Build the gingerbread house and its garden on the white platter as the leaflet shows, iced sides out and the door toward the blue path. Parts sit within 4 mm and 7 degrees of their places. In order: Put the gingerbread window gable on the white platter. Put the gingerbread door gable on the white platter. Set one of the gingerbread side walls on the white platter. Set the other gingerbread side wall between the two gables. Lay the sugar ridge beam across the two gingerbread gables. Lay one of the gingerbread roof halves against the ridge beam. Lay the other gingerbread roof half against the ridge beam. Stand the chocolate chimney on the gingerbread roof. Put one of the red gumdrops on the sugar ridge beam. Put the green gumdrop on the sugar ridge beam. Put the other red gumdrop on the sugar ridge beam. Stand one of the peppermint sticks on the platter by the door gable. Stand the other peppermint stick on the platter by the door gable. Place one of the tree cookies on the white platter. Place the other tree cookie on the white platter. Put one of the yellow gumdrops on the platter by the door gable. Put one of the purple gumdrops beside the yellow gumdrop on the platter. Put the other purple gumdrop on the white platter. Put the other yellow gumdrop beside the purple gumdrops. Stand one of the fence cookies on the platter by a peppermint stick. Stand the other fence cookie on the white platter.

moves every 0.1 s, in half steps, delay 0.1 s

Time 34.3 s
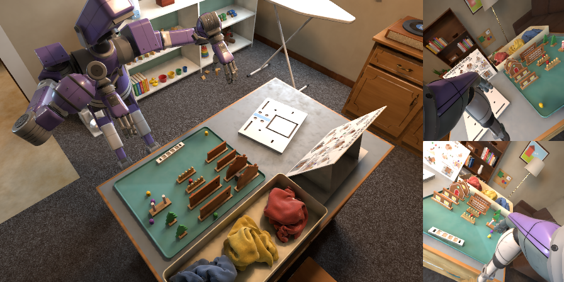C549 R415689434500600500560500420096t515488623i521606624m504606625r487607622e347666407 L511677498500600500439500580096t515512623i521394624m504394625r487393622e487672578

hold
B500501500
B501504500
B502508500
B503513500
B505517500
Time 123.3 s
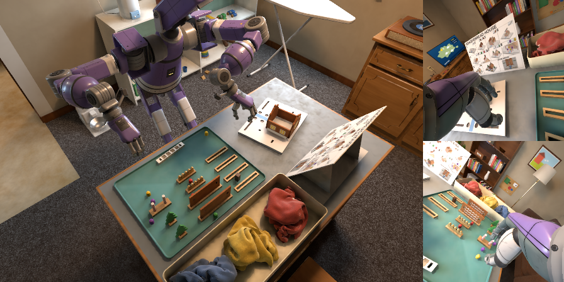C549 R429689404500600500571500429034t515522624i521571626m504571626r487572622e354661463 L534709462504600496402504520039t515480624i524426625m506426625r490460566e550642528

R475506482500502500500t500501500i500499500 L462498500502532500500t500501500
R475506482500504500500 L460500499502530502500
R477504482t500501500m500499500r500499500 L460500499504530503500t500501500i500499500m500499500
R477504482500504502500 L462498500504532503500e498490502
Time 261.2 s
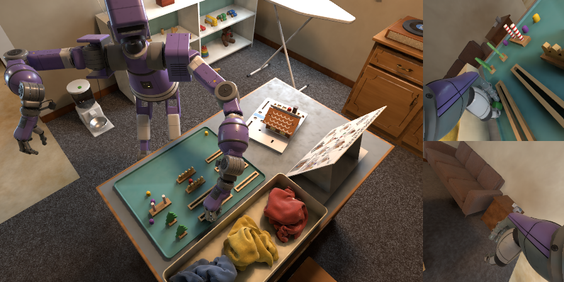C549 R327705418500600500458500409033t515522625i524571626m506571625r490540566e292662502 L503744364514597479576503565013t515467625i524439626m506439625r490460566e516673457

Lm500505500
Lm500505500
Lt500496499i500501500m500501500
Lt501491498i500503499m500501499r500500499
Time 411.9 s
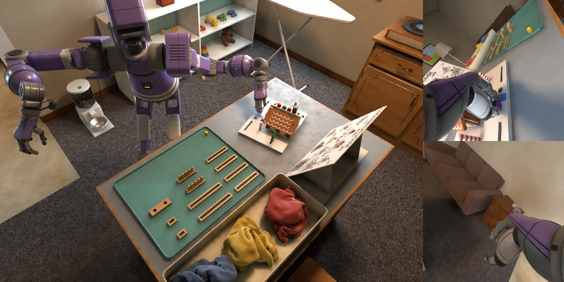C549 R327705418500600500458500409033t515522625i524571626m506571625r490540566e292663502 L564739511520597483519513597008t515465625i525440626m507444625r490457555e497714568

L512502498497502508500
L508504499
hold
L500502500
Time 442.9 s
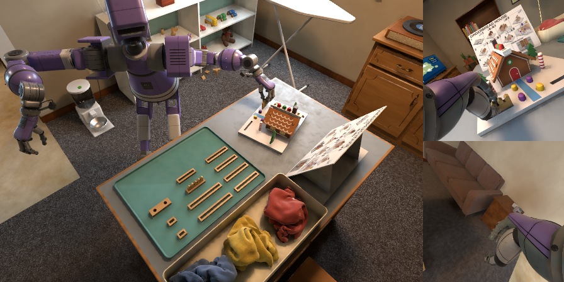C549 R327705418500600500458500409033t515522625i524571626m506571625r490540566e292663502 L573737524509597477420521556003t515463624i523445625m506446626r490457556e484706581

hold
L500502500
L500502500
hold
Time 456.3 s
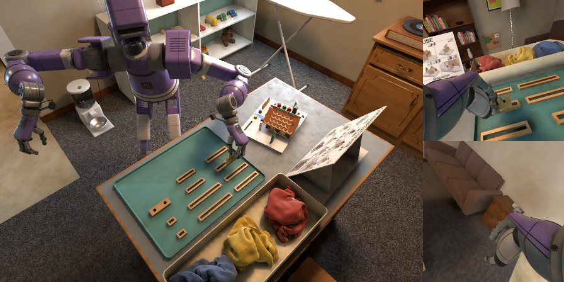C549 R327705418500600500458500409033t515522625i524571626m506571625r490540566e292663502 L524728425481593468426507566003t515462624i524444626m506443625r489457556e535701526

L552502579498492500500
L543500582498492498500
L537500585498492498500
L528502588498492498500e446504584
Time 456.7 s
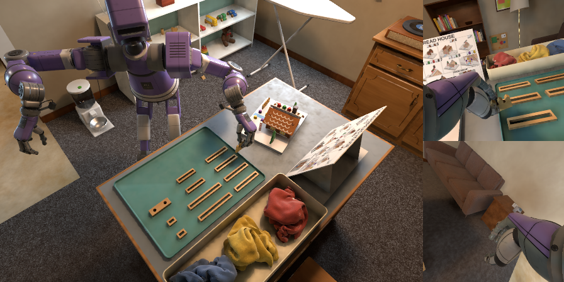C549 R327705418500600500458500409033t515522625i524571626m506571625r490540566e292663502 L535727442483592465422509562003t515462624i524444626m506443625r489457556e526707545

L522502589498492498500
L522502591498494498500
L520504588498494500500
L522506589500494498500t503484494
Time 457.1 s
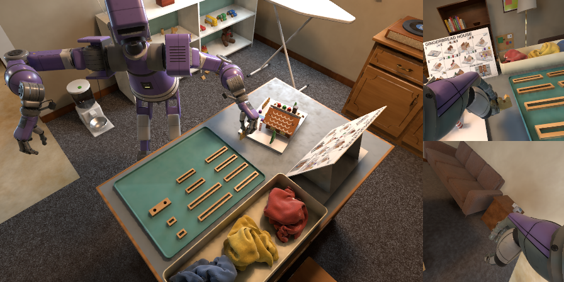C549 R327705418500600500458500409033t515522625i524571626m506571625r490540566e292663502 L540728461486592463419511558003t515462624i524444626m506443625r489457556e513707562

L522508589501494492500
L521512580504494488500
L518514566509494483500
L514518549511496484500
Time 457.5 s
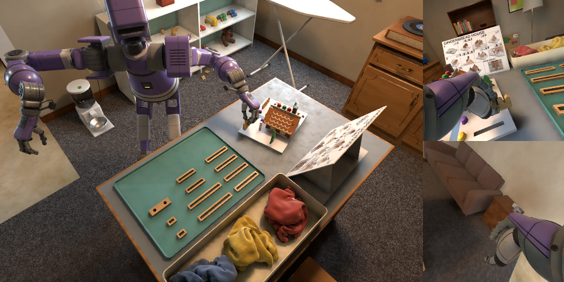C549 R327705418500600500458500409033t515522625i524571626m506571625r490540566e292663502 L545730479494593464417516554003t515462624i524444626m506443625r489457556e498704576

L509524534508498485500
L507524521506498489500
L501518508
L500512500
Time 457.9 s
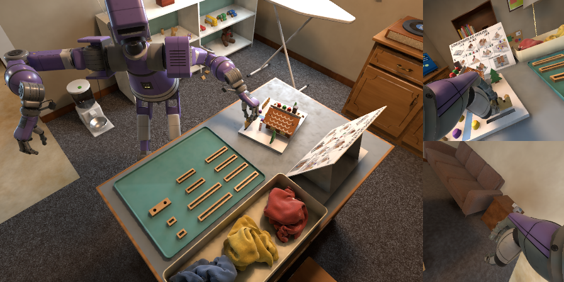C549 R327705418500600500458500409033t515522625i524571626m506571625r490540566e292663502 L547734486504595469418521554003t515462624i524444626m506443625r489457556e490704580

hold
hold
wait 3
L498502500
L498506500500496500500
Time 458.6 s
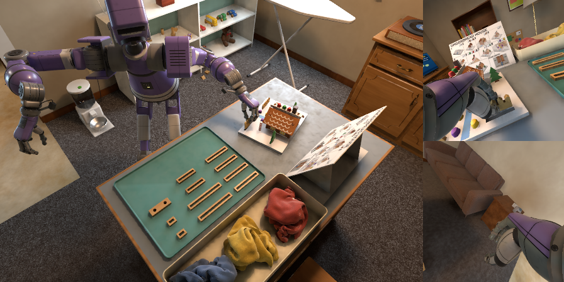C549 R327705418500600500458500409033t515522625i524571626m506571625r490540566e292663502 L547735486504595470418521554003t515462624i524444626m506443625r489457556e490704580

L498508502500494500500
L496508501502494498500
L496506499502494498500
L498504500
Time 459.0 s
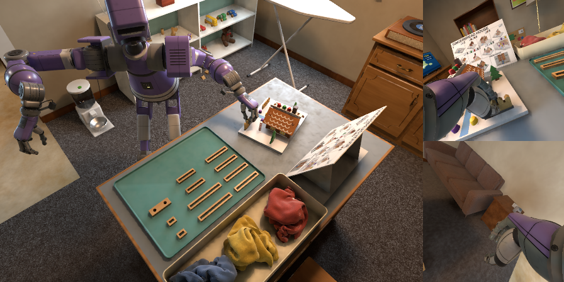C549 R327705418500600500458500409033t515522625i524571626m506571625r490540566e292663502 L546737486506595471416521551003t515462624i524444626m506443625r489457556e488707579

hold
L500502500
Lt504484494i498510496m499506498
hold
hold
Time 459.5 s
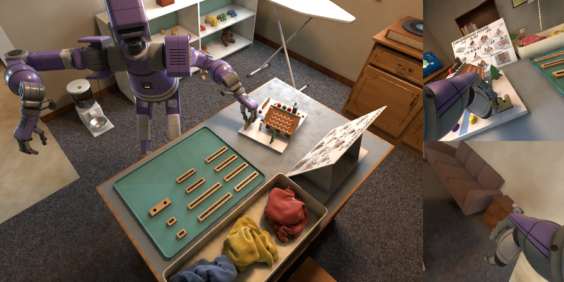C549 R327705418500600500458500409033t515522625i524571626m506571625r490540566e292663502 L546737486506595471416521550003t515462624i524444626m506443625r489457556e487708578

L500500500500498500500
hold
L500502500
L500504500
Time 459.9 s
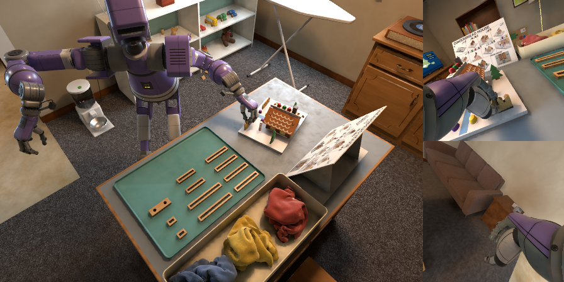C549 R327705418500600500458500409033t515522625i524571626m506571625r490540566e292663502 L546738486506595471415521549003t515462624i524444626m506443626r489457556e487708578

hold
L500502500
L498502500
hold
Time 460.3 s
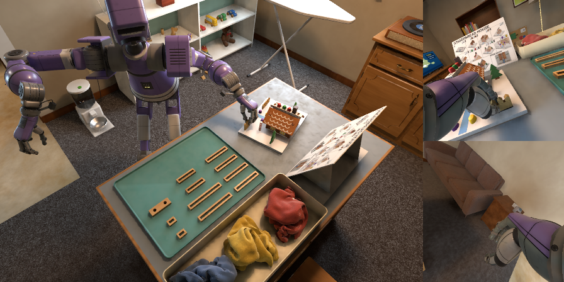C549 R327705418500600500458500409033t515522625i524571626m506571625r490540566e292663502 L546738486506595471415521549003t515462624i524444626m506443626r489457556e487709578

L496502499
L496502499
L496502499502500502500
hold
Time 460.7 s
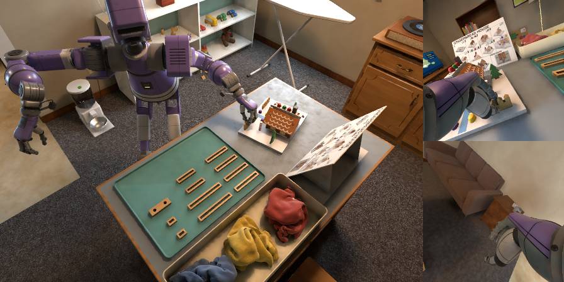C549 R327705418500600500458500409033t515522625i524571626m506571625r490540566e292663502 L545738486507595471415521549003t515462624i524445626m506443626r489457556e487709578

L498502498501500504500
L500502498501500506500
L500500500500500500500
hold
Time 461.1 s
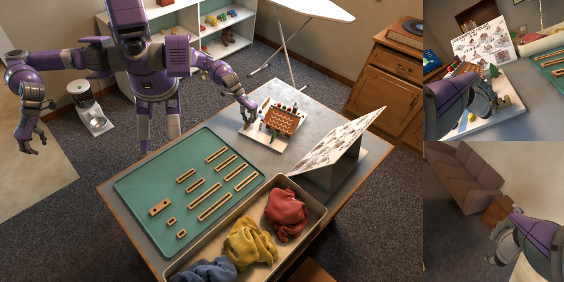C549 R327705418500600500458500409033t515522625i524571626m506571625r490540566e292663502 L545739486504596472415518549003t515462624i524445625m506443626r489457556e488708578

hold
hold
hold
hold
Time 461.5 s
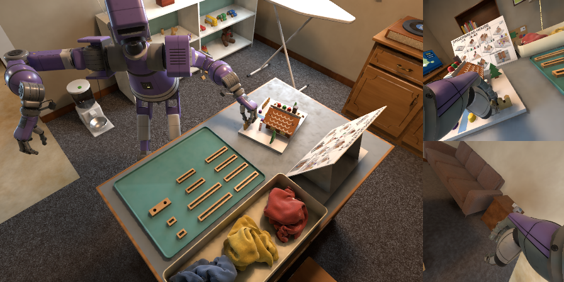C549 R327705418500600500458500409033t515522625i524571626m506571625r490540566e292663502 L545739486505596472415519549003t515462624i524445625m506443626r489457556e487709578

hold
hold
L500500498501500504500
L502500498503502507500
L502500498503502509500
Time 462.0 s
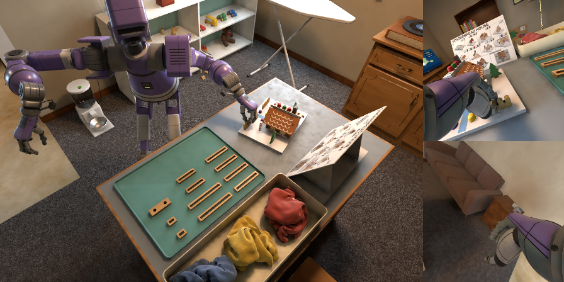C549 R327705418500600500458500409033t515522625i524571626m506571625r490540566e292663502 L545739486503596472415517549003t515462624i524445625m506443626r489457556e488708578

L502502498503500509500
L502502498503500509500
L502504498505500509500
L502504498505500509500
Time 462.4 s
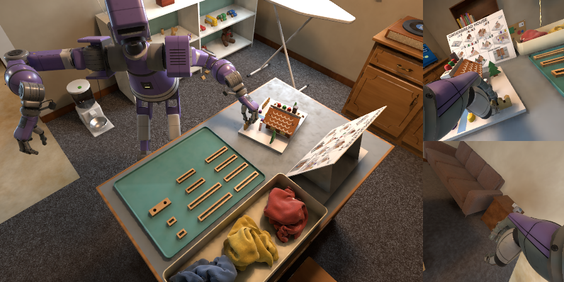C549 R327705418500600500458500409033t515522625i524571626m506571625r490540566e292663502 L546739486497597474414511550003t515462624i524445625m506443626r489457556e492706577

L502504498505500509500
L502504498503500509500
L502506498
L500506498502500502500
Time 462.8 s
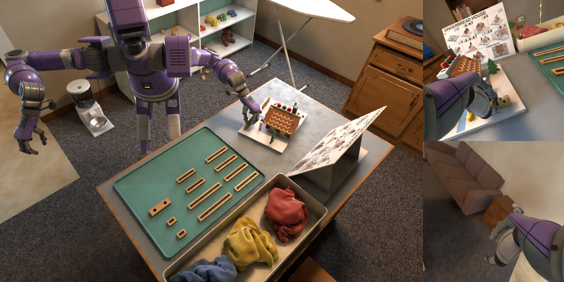C549 R327705418500600500458500409033t515522625i524571626m506571625r490540566e292663502 L546740485491597477414505550003t515462624i524445625m506443626r489457556e496705577

L500506498
hold
L500504500
hold
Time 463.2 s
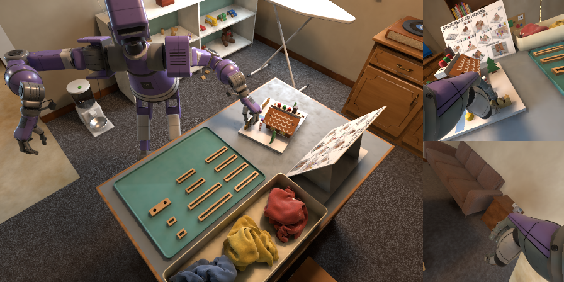C549 R327705418500600500458500409033t515522625i524571626m506571625r490540566e292663502 L546741485491597477414504551003t515462624i524445625m506443626r489457556e497705576

hold
L500502500
L500504498
hold
Lt503487496i498508497m500504498
Lt501496499i499503499m500501500
Lt500501500i500499500m500499500
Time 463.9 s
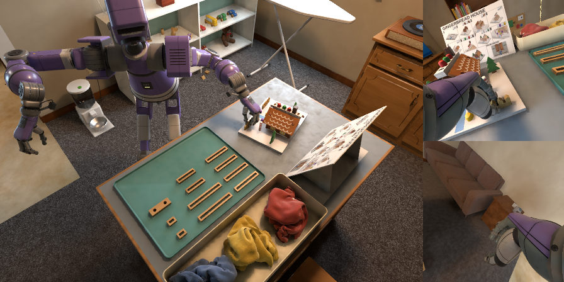C549 R327705418500600500458500409033t515522625i524571626m506571625r490540566e292663502 L546741485491597477414504551003t515462624i524445625m506444625r489457556e497705576

Lt500501500i500498500m500498501
L500502500t500501500i500498500m500497501
Lt501501500i500497500m500496501
Lt501505499i500494500m500493500r500501502
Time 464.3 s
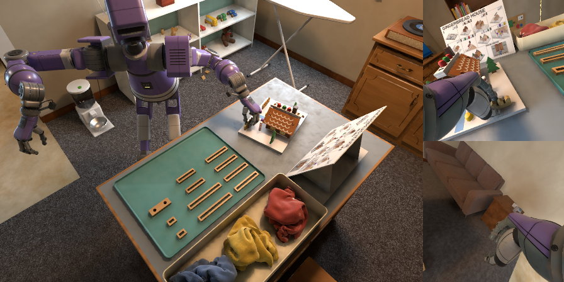C549 R327705418500600500458500409033t515522625i524571626m506571625r490540566e292663502 L546741485491597477414504551007t514465625i524443625m506443625r489457556e497705576

Lt501507499i500493500m500490500r500501505
Lm500490500r501503506
Lt500503500m501492500r501502507
Lm501495501
